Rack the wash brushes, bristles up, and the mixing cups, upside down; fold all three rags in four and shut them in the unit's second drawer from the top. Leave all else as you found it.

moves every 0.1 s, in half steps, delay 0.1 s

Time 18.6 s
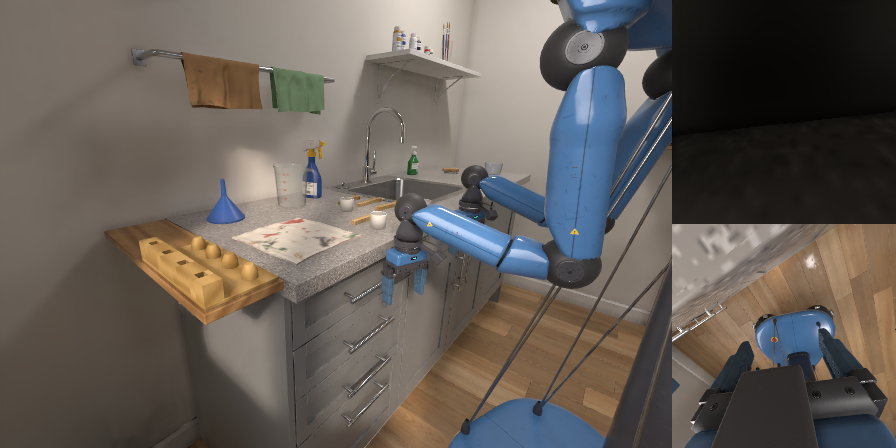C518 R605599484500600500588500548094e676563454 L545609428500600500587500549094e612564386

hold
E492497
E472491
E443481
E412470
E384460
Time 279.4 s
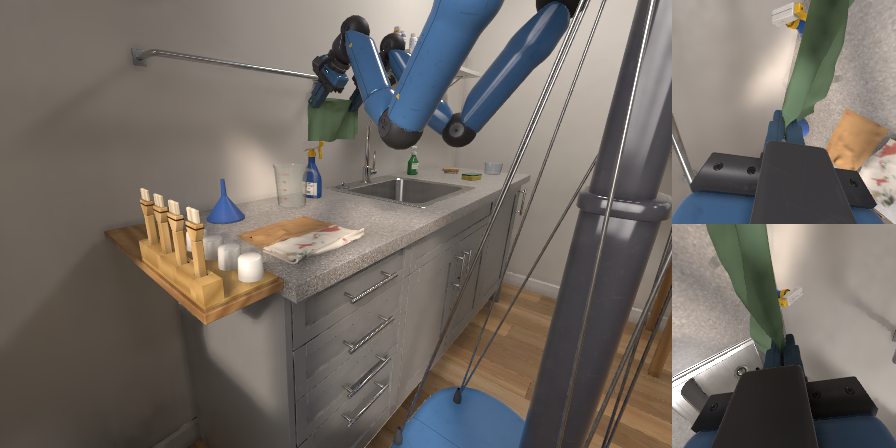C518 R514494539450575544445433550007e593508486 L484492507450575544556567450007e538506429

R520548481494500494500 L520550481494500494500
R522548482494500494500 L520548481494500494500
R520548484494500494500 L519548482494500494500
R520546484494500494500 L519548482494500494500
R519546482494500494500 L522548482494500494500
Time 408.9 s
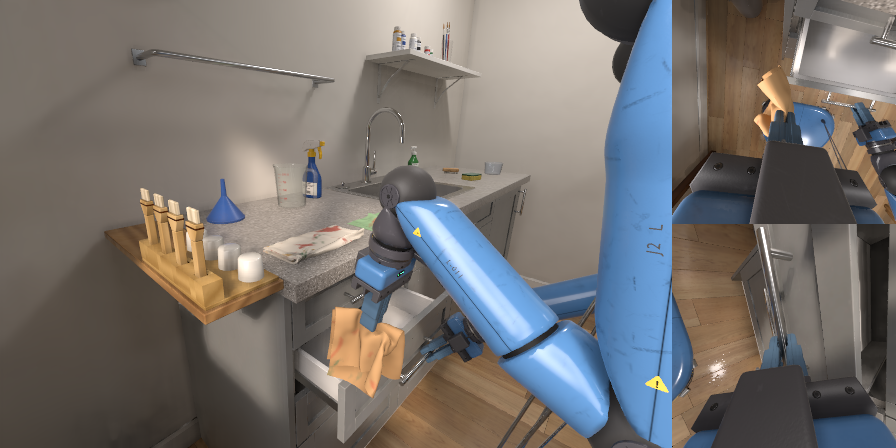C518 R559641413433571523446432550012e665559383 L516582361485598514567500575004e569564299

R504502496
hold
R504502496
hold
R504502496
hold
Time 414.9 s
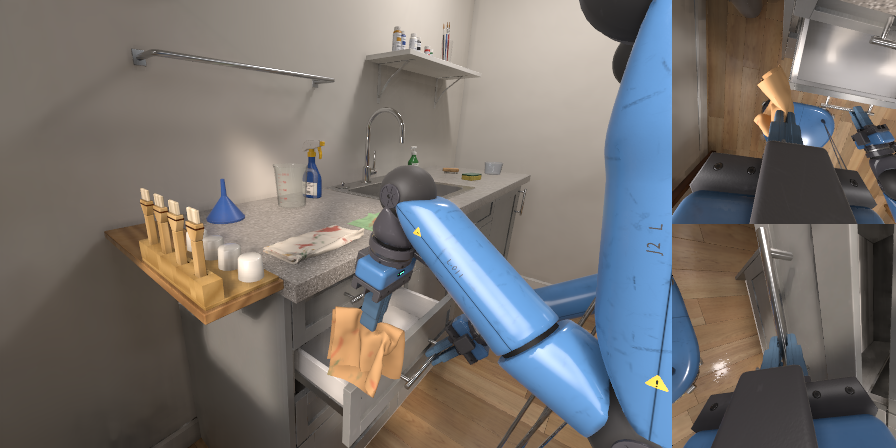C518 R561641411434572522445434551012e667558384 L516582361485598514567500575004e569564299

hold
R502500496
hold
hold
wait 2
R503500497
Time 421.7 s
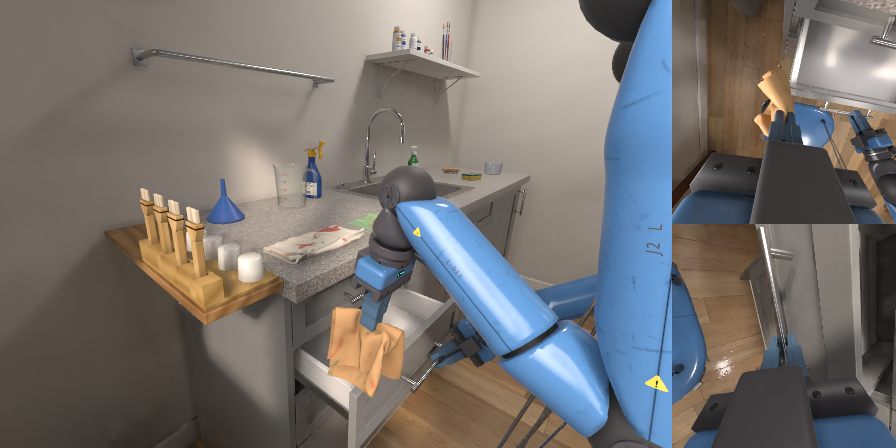C518 R564641408435573521444435552012e670557385 L516582361485598514567500575004e569564299

hold
R502498496
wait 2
R502498496
hold
R502498496
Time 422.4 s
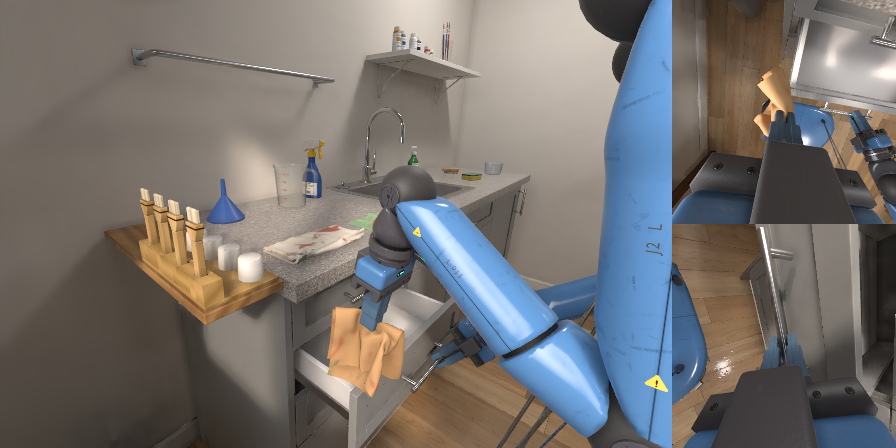C518 R564641408435573521444435552012e670557385 L516582361485598514567500575004e569564299

R502498496
hold
R502498496
hold
R502498496
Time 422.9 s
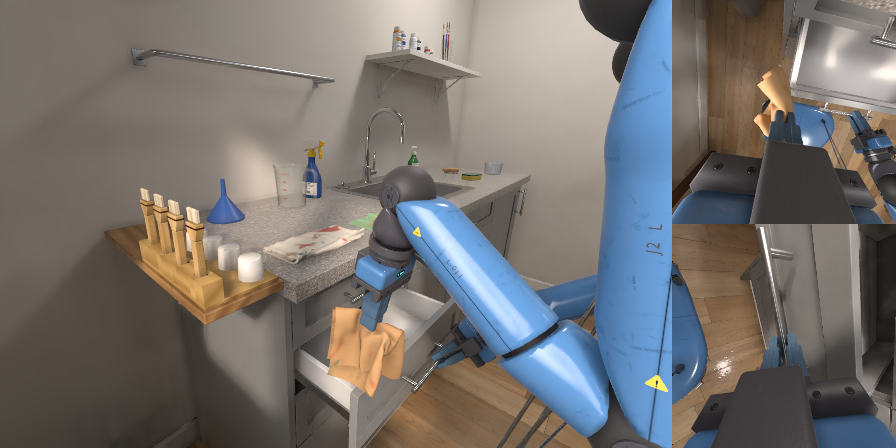C518 R564641408435573521444435552012e670556386 L516582361485598514567500575004e569564299

R502496496
hold
R502496496
hold
R502498496499502501500
hold
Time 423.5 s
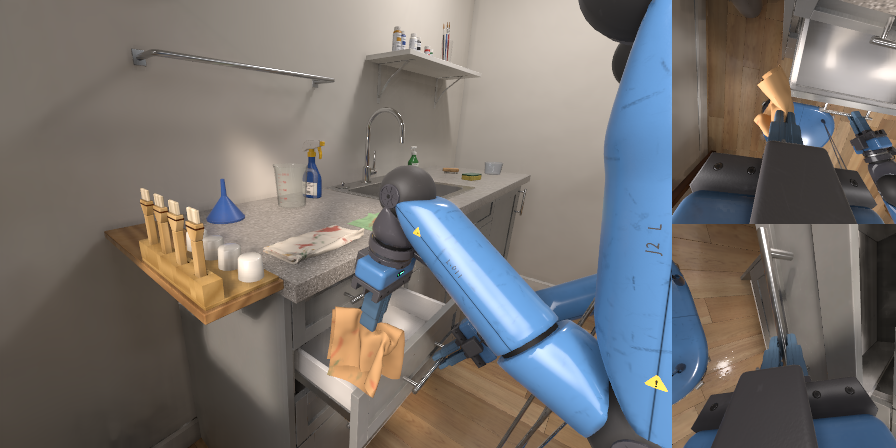C518 R565641407435573521444435552012e670556386 L516582361485598514567500575004e569564299

hold
R500498497
hold
hold
hold
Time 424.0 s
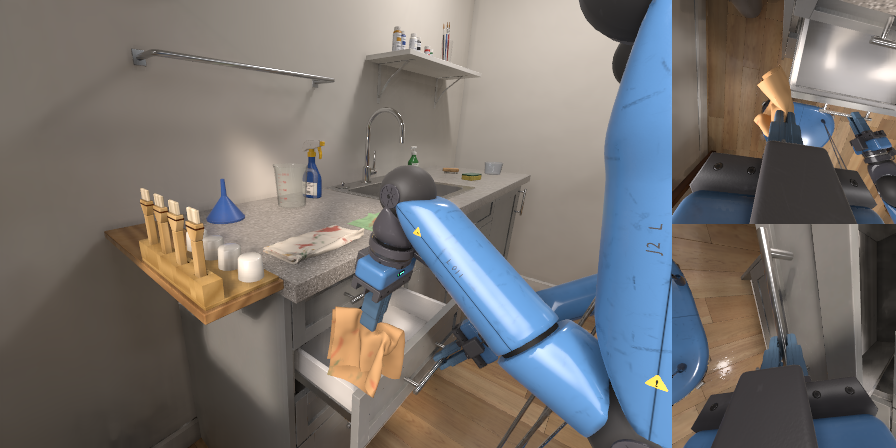C518 R565641407435573521444435552012e671556386 L516582361485598514567500575004e569564299

R500498497
hold
hold
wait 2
R500498497
hold
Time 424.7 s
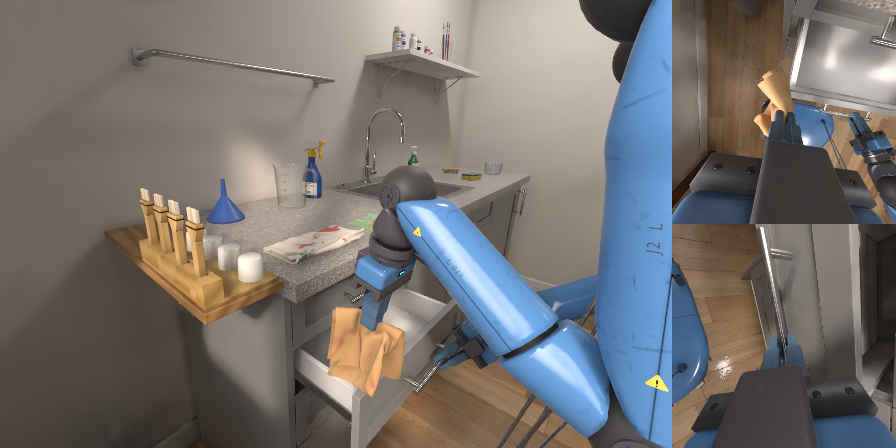C518 R565641407435573521444435552012e671556387 L516582361485598514567500575004e569564299

hold
R500498497
hold
hold
R500498497
hold
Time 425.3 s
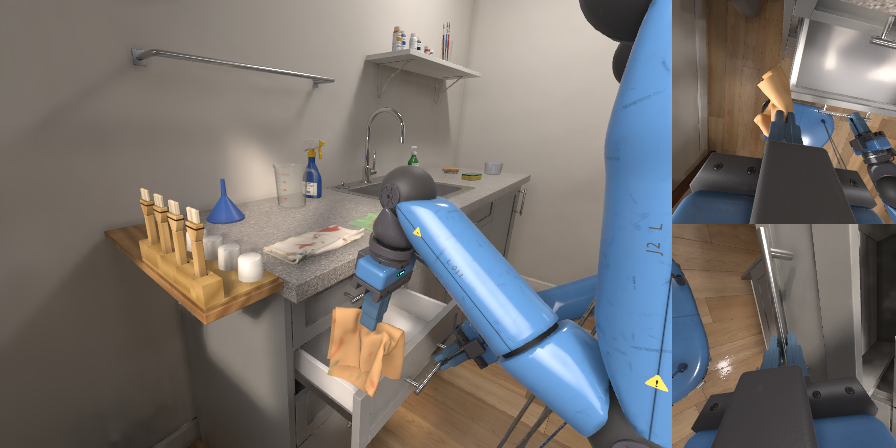C518 R566641407435573521444435552012e671556387 L516582361485598514567500575004e569564299

R500498497
hold
R500496497
hold
R500496497
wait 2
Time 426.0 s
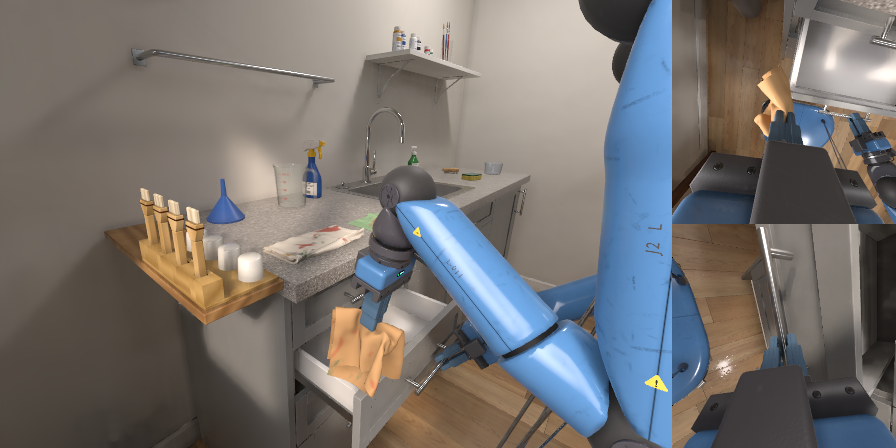C518 R566641406435573521444435552012e671556387 L516582361485598514567500575004e569564299

R500496497496502501500
hold
hold
R500496494
hold
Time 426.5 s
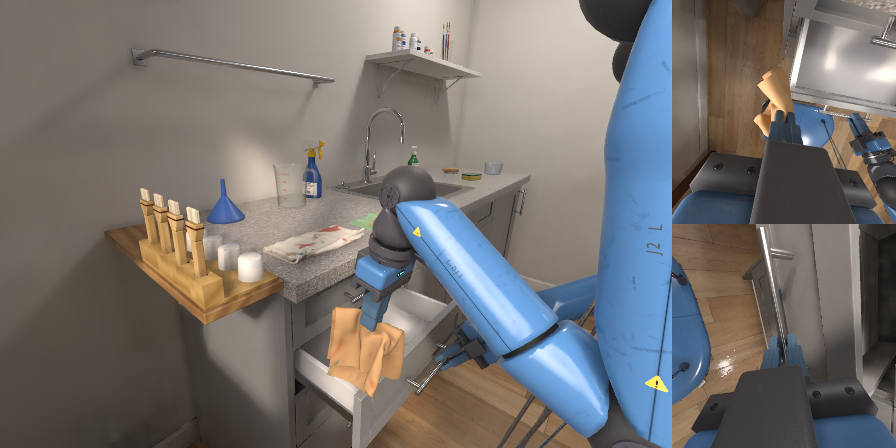C518 R566641406436574521444436552012e671556387 L516582361485598514567500575004e569564299

hold
hold
R500496497
hold
R500496497
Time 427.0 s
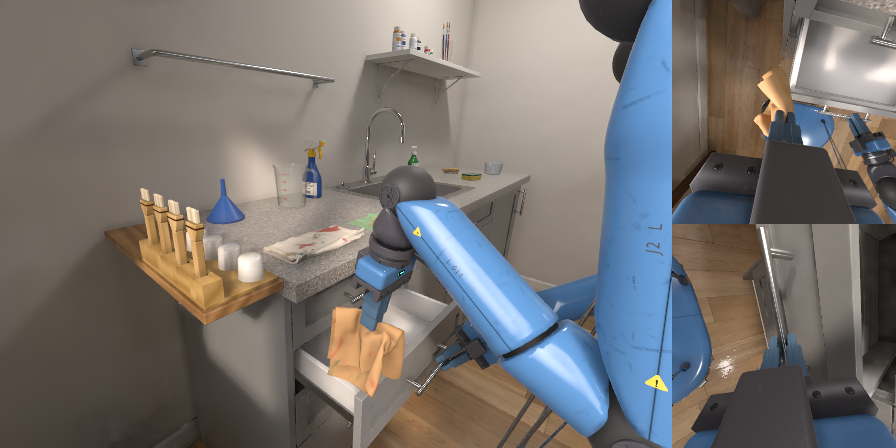C518 R566641406436574521443436552012e672556387 L516582361485598514567500575004e569564299

hold
hold
R500496497
R499496496
R500496494
hold
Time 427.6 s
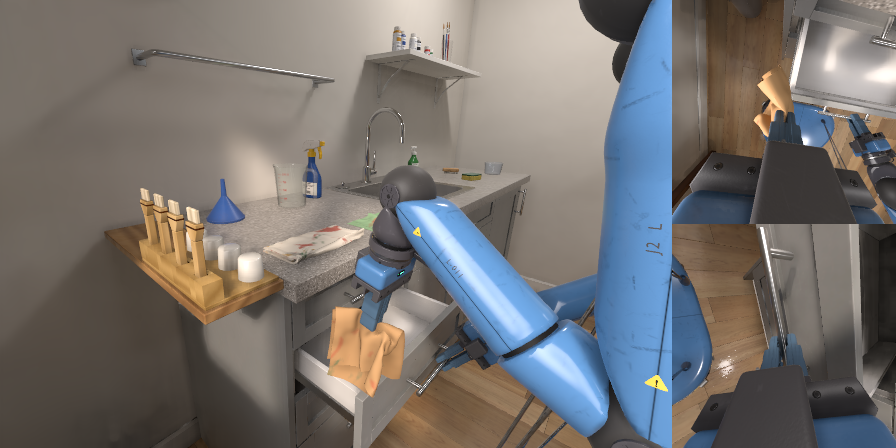C518 R567641406436574521443436552012e672556388 L516582361485598514567500575004e569564299

hold
hold
R499496499
hold
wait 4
R500496497
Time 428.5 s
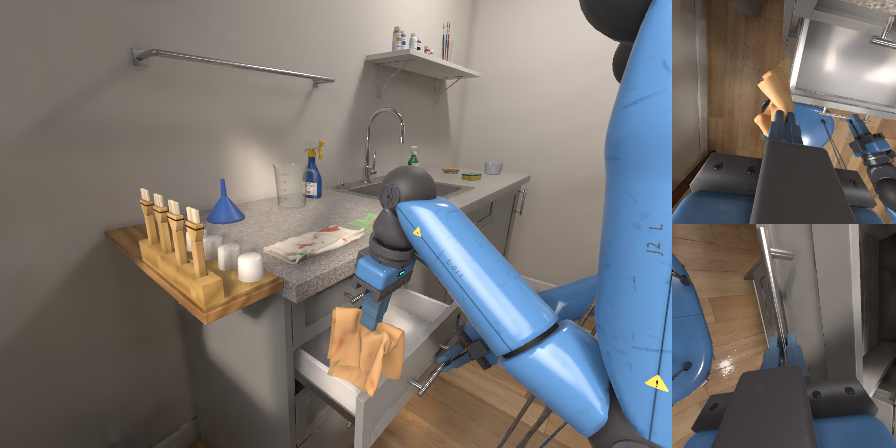C518 R567641405436574521443436552012e672555388 L516582361485598514567500575004e569564299

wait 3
R499494499
hold
R500494497
hold
hold
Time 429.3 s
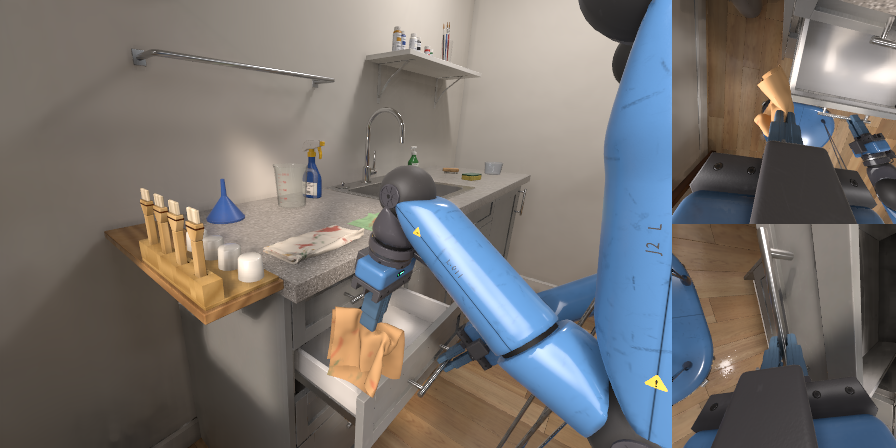C518 R567641405436574521443436552012e673555388 L516582361485598514567500575004e569564299

hold
hold
R500496497
hold
hold
hold
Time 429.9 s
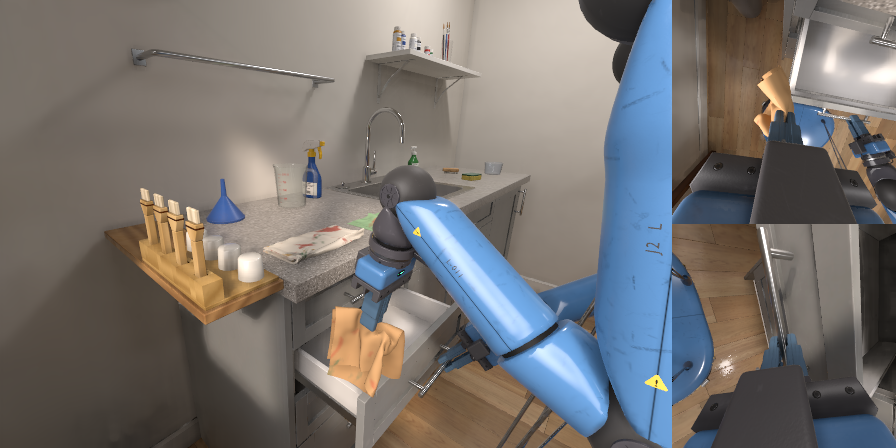C518 R567641405436574521443436552012e673555389 L516582361485598514567500575004e569564299

R500496497
hold
R499494496
hold
hold
hold
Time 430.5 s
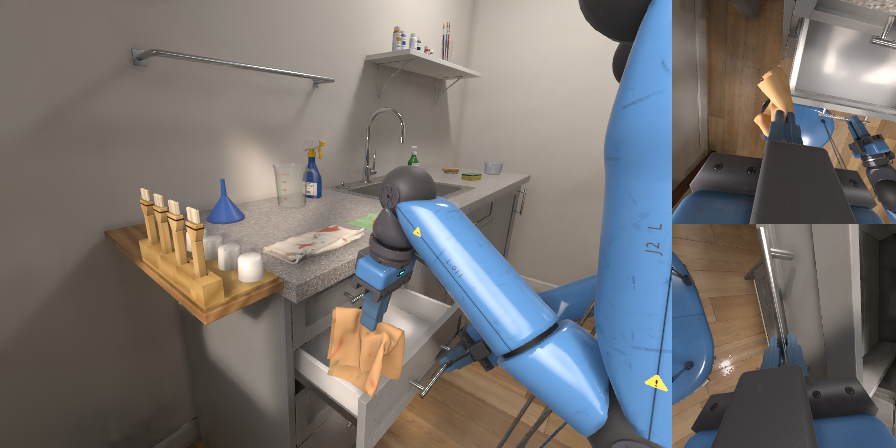C518 R568641405436574521443436552012e673555389 L516582361485598514567500575004e569564299

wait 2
R497494497
R497494497497502503500
hold
R497496497
hold
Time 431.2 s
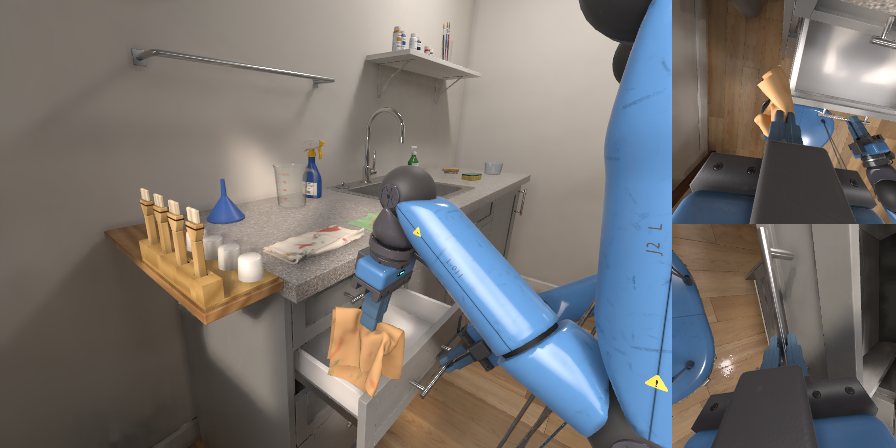C518 R568641404436574521443436552012e673555389 L516582361485598514567500575004e569564299

R499494499
hold
R500494497
hold
hold
hold
